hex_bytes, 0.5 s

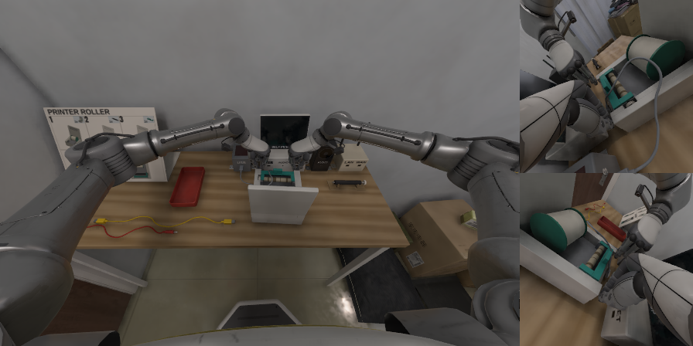R 150 532 499, 0 100 0, -100 0 5, 0, tips 18 46 134, 18 56 135, 7 48 67, -11 46 60. L -4 533 506, 0 100 0, -100 0 5, 0, tips 18 -46 134, 18 -56 136, 7 -48 68, -11 -47 60. Base. Head -3 48. Camera 1452, 0 75 67, 100 0 0

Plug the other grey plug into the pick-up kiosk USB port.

865802808800800800FFF80080080080080080080080080080080080084F7FF801800800800FFF8027FF7FE80D805803800800800800800800800800800800800
